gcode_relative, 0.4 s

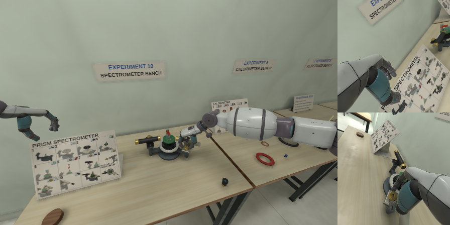R 659 -211 1006, -2 0 -100, 49 87 -1, 16, tips 18 35 153, 28 86 155, 9 56 87. L 662 517 1207, 0 0 -100, -94 34 0, 52, tips 21 -22 153, 33 -94 154, 9 -95 154. Base. Head -9 29. Camera 144 -14 1555, 87 -13 -48, -15 -99 0

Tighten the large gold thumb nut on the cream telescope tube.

T1 G91 G1 X0.0 Y0.0 Z0.0 A0.0 B0.0 C0.0 S0.5
T1 M100 (thumb) -5.2 12.4 -0.7
T1 M100 (index) 5.5 -11.5 -0.8
T2 G91 G1 X0.0 Y0.0 Z0.0 A0.0 B0.0 C0.0 S52.4
